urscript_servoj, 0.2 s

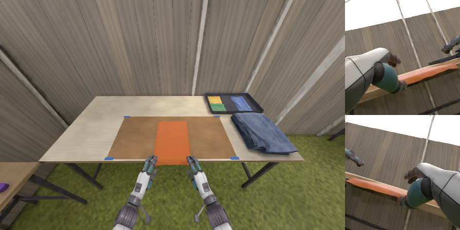R joints -24 11 -8 112 -20 17 37, 426 -106 808, 74 40 -54, 59 0 81, 69, tips 22 48 153, 31 139 150, 6 136 156. L joints -25 9 -6 112 -26 17 43, 425 111 809, 74 -39 -54, -59 -1 -81, 71, tips 21 -50 152, 31 -141 149, 6 -143 153. Torso joints 560. Base. Head 0 42. Camera 122 0 1548, 74 0 -67, 0 -100 0
servoj([-0.4214, 0.1903, -0.1419, 1.9539, -0.3415, 0.2900, 0.6480]) # right
rq_move(107) # right
set_thumb([0.022, 0.048, 0.153]) # right
set_index([0.031, 0.139, 0.150]) # right
set_middle([0.006, 0.136, 0.156]) # right
servoj([-0.4329, 0.1545, -0.1093, 1.9623, -0.4582, 0.2970, 0.7509]) # left
rq_move(102) # left
set_thumb([0.021, -0.050, 0.152]) # left
set_index([0.031, -0.141, 0.149]) # left
set_middle([0.006, -0.143, 0.153]) # left
set_torso([0.560])
set_base([0.000, 0.000, 0.0000])
set_head([-0.0012, 0.7322])

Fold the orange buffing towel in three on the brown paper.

servoj([-0.3902, 0.1639, -0.1280, 1.8707, -0.3410, 0.3749, 0.6249]) # right
rq_move(105) # right
set_thumb([0.022, 0.049, 0.152]) # right
set_index([0.031, 0.140, 0.149]) # right
set_middle([0.006, 0.143, 0.153]) # right
servoj([-0.4050, 0.1156, -0.0858, 1.8777, -0.4652, 0.3907, 0.7279]) # left
rq_move(101) # left
set_middle([0.006, -0.144, 0.153]) # left
set_head([-0.0012, 0.7308])
